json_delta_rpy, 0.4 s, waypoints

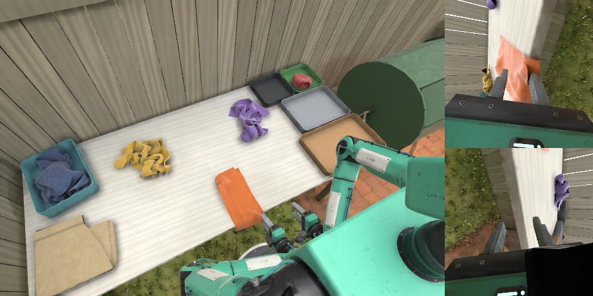R 291 -139 18, 88 0 -47, 47 0 88, 49. L 311 16 31, 93 0 -37, -37 0 -93, 39. Base. Camera 144 320 1067, 47 -25 -85, -44 -90 2

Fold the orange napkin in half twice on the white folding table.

{"right": {"position": {"x": 0.0, "y": -0.2, "z": -0.2}}, "left": {"position": {"x": 11.1, "y": 0.5, "z": -7.1}, "rotation": {"roll": 0.0, "pitch": 0.1, "yaw": 0.0}, "grip": 0.33}, "base": {"forward": 0.0, "left": 0.1, "turn_left": 0.0}}
